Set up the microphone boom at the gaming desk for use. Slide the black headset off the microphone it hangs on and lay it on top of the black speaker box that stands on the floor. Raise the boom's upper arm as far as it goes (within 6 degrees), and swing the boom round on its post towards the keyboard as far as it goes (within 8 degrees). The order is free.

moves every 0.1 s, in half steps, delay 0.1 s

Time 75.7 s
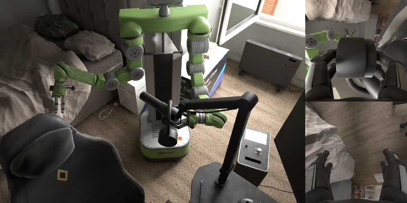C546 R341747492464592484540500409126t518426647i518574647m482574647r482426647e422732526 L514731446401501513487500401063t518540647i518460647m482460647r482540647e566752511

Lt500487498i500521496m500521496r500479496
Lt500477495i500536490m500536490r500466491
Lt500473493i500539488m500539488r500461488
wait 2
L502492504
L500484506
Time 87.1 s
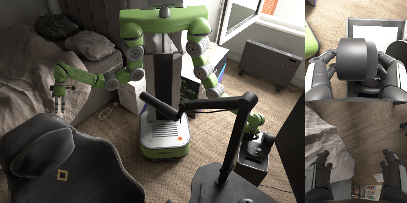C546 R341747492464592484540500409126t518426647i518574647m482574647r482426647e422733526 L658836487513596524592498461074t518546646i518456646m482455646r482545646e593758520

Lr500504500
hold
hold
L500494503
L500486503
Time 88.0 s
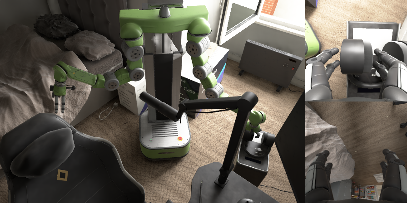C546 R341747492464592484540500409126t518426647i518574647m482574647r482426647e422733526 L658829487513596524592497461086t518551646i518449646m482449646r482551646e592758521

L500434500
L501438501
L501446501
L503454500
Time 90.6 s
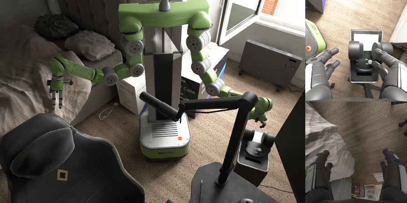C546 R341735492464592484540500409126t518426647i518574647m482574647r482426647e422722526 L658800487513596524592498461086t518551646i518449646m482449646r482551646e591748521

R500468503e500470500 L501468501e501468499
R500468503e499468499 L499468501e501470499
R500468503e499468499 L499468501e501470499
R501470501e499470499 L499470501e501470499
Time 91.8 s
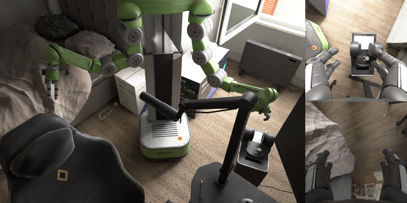C546 R341716492464592484541500409126t518426647i518574647m482574647r482426647e422701526 L658780487513596524592498461086t518551646i518449646m482449646r482551646e591727521

R501470501e500470500 L500470500e501470499
R501470501e499470499 L499470501e501470499
R500470503e499470499 L500470503e500470500
R500470503e500470500 L501470501e501470499
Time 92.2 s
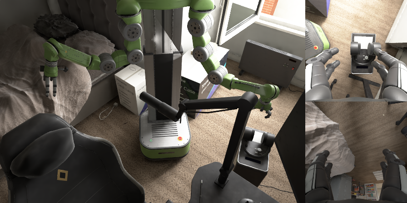C546 R341710492464592484540500409126t518426647i518574647m482574647r482426647e422697526 L658775487513596524592498461086t518551646i518449646m482449646r482551646e591723521

R500472503e500470500 L501472501e501470499
R500470503e499470499 L499470501e500470500
R499468501e499468499 L499468501e500468500
R499466501e499466499 L500466503e501468499
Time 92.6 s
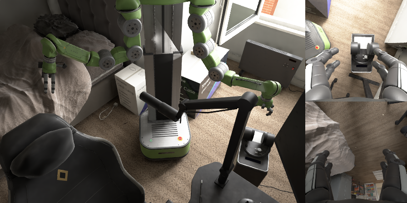C546 R341704492464592484540500409126t518426647i518574647m482574647r482426647e422691526 L658768487513596524592498461086t518551646i518449646m482449646r482551646e591716521

R501468501e499468499 L500468503e501468499
R501468501e500470500 L501468501e501468499
R500468503e500470500 L500470500e501468499
R500468503e500468500 L501468501e501470499
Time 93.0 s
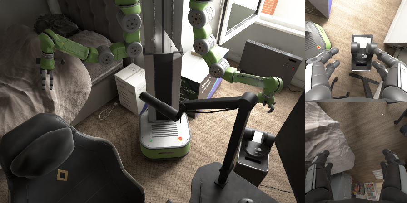C546 R341697492464592484541500409126t518426647i518574647m482574647r482426647e422684526 L658762487513596524592498461086t518551646i518449646m482449646r482551646e591710521

R500470503e500470500 L500470503e500470500
R500476503e500474500 L500476503e500470500
R500486503e503480500 L499486501e500476500
Re503492500 Le501490499
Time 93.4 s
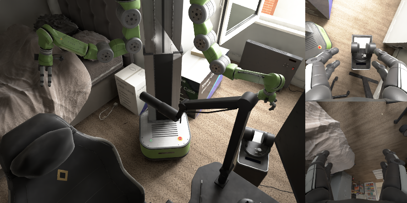C546 R341692492464592484541500409126t518426647i518574647m482574647r482426647e423677526 L658756487513596524592498461086t518551646i518449646m482449646r482551646e591702521

Re500500500 Le500498500
hold
hold
L500498500499500501500t500497500i500501500m500501500r500499500
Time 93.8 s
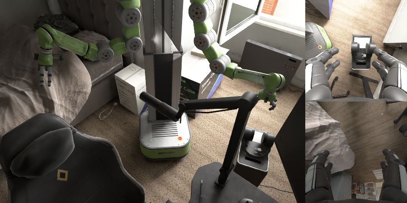C546 R341692492464592484541500409126t518426647i518574647m482574647r482426647e423677526 L658756487513596524592498461086t518551646i518449646m482449646r482551646e591702521

L494498483493498502500t500492500i500506500m500507500r500494500
L485498464484496502500t500493500m500511500r500489500
L473496441476494502500t500497500i500506500m500506500r500495500
L462490423469492504500i500506500m500505500r500495500
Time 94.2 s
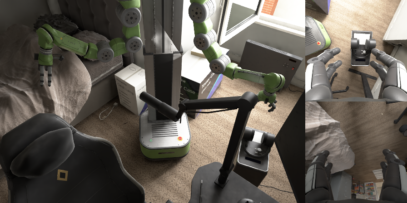C546 R341692492464592484540500409126t518426647i518574647m482574647r482426647e423677526 L656756481511598517593496463074t518544646i518454646m482456646r482544646e591702520

L456486415466492507500i500505500m500503500r500497500
L452482414465492508500t500499500
L451476415465492511500t500495500
L448470418466490512500t500496500i500505500m500505500r500495500
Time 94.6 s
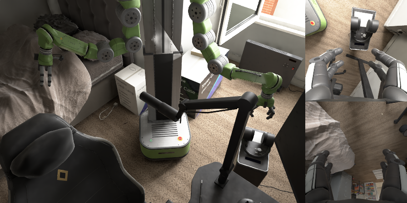C546 R341692492464592484540500409126t518426647i518574647m482574647r482426647e423677526 L645753461506600492595492471068t518543646i518459646m482460646r482541647e588702520

L445464421468492514500t500492500i500513499m500513499r500487499
L440462427468492517500t500498500i500502500m500502500r500498500
L438458428468492517500i500496500m500496500r500504500
L437458433471492519500t500502500
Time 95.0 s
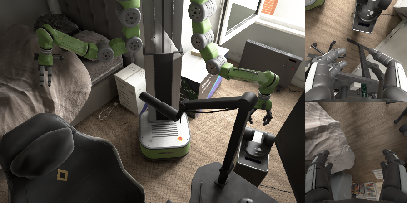C546 R341692492464592484540500409126t518426647i518574647m482574647r482426647e423677526 L632745444497595470598497478058t518539646i518464646m482465646r482536646e585702519

L436454434470494521500
L434452438471496522500
L432448444474496522500
L430444448475496523500
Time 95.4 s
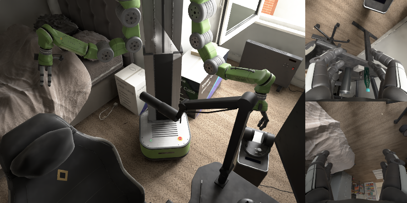C546 R341692492464592484540500409126t518426647i518574647m482574647r482426647e423677526 L620736431486588454598506482063t518540646i518460646m482461646r482540646e583702519

L429442453475496526500
L429440456477498528500
L429438461478498529500
L431438468478498529500
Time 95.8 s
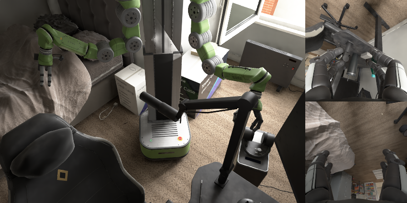C546 R341692492464592484540500409126t518426647i518574647m482574647r482426647e423677526 L604724421473575440596520482064t518540646i518460646m482460646r482540646e580702519

L430436475481500529500
L430434478483502530500
L430434481484502532500
L430430484484502532500
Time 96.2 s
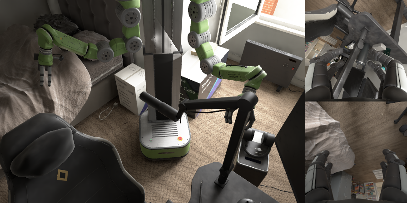C546 R341692492464592484540500409126t518426647i518574647m482574647r482426647e423677526 L589710415459560431590538479064t518540646i518460646m482460646r482540646e577702519

R501498501 L430428489485504533500
L432424497485506533500
L432420502487506534500
L434422506490508534500
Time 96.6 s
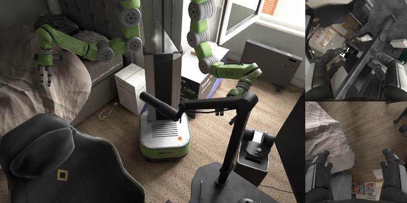C546 R341692492464592484540500409126t518426647i518574647m482574647r482426647e423677526 L574694413446542427579555473064t518540646i518460646m482460646r482540646e575701520

L435422511490510534500
L440422512490510534500
L441422513493510534500
L444422516495510534500
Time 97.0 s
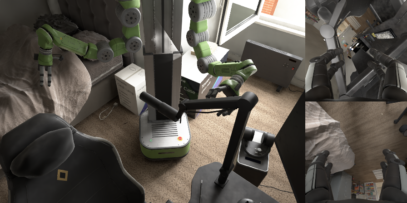C546 R341692492464592484540500409126t518426647i518574647m482574647r482426647e423677526 L559677414434522429562570465064t518540646i518460646m482460646r482540646e573701520

L457436517495510528500
L469454515495508520500
L485476510498506511500
hold
